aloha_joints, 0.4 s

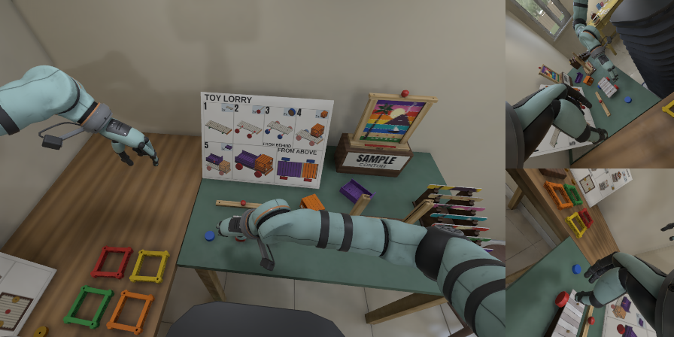R joints 47 22 -74 104 50 -61 19, 340 85 97, 25 -1 -97, 10 100 2, 29, tips 12 19 105, 17 61 106, 3 60 106. L joints 50 82 -51 100 144 -77 -43, 419 304 272, 0 0 -100, -8 100 0, 30, tips 12 -9 105, 12 -68 105, 6 -36 62. Torso joints 359. Base. Head 6 49. Camera 85 10 685, 63 6 -77, 10 -100 0
[0.866, 1.427, -0.893, 1.745, 2.506, -1.349, -0.758, 0.37, 0.012, -0.009, 0.105, 0.012, -0.068, 0.105, 0.006, -0.036, 0.062, 0.828, 0.392, -1.295, 1.811, 0.864, -1.073, 0.329, 0.36, 0.012, 0.019, 0.105, 0.017, 0.061, 0.106, 0.003, 0.060, 0.106, 0.359, 0.000, 0.000, 0.000, 0.099, 0.849]

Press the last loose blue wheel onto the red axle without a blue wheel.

[0.867, 1.427, -0.893, 1.747, 2.504, -1.348, -0.756, 0.38, 0.012, -0.009, 0.105, 0.012, -0.068, 0.105, 0.006, -0.036, 0.062, 0.826, 0.131, -1.206, 1.527, 0.848, -1.161, 0.602, 0.57, 0.012, 0.010, 0.105, 0.017, 0.068, 0.105, 0.003, 0.068, 0.106, 0.359, 0.000, 0.000, 0.000, 0.101, 0.849]
